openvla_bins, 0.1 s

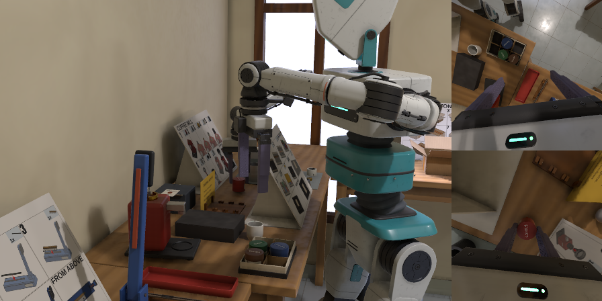R 51 116 2121, -1 97 23, -100 1 -7, 51. L 66 72 1339, -1 97 23, 30 23 -93, 128. Base. Camera 1457, 1 -97 -23

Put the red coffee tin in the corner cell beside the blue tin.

127 118 116 132 124 131 87 128 128 128 128 128 128 255 128 128 128
